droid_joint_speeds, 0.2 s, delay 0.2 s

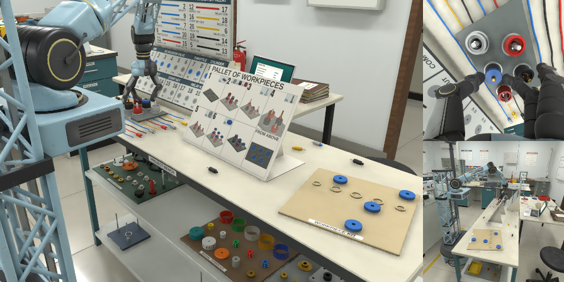R joints -14 63 38 80 -42 52 -81, 691 470 64, -2 1 -100, -81 59 2, 36, tips 0 -31 176, 30 97 176, 0 29 178, -30 97 176. Torso joints 581. Base. Camera -310 -841 566, 68 62 -41, 67 -74 -1

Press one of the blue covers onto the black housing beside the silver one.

[0.00, 0.00, 0.00, 0.00, 0.00, 0.00, 0.00, 0.68, 0.000, -0.033, -0.001, 0.000, 0.072, -0.041, 0.000, 0.027, 0.000, 0.000, 0.072, -0.041, 0.000, 0.000, 0.000, 0.00]
